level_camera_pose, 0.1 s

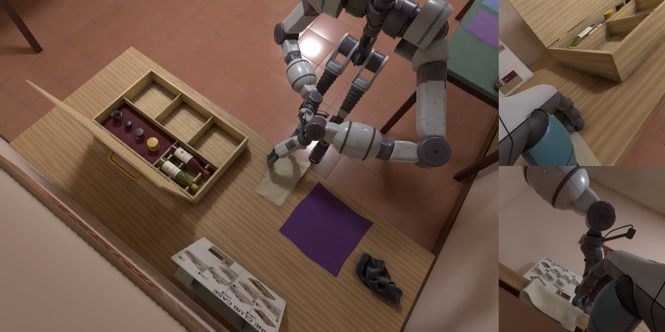R 345 1381 749, -40 47 -79, -22 -88 -42, 65, tips 21 15 153, 30 100 155, 6 101 155. L 251 1357 643, -3 100 4, 86 1 51, 80, tips 21 -7 153, 30 -107 155, 6 -108 154. Base. Camera 2197, 7 91 40, 100 -8 0
R586845437460547421478412458065t500500500i500500500m500500500 L563839411497600504586501551080t500500500i500500500m500500500 B500500500

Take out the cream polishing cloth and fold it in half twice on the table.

L563840411497600504586500551081m500498501
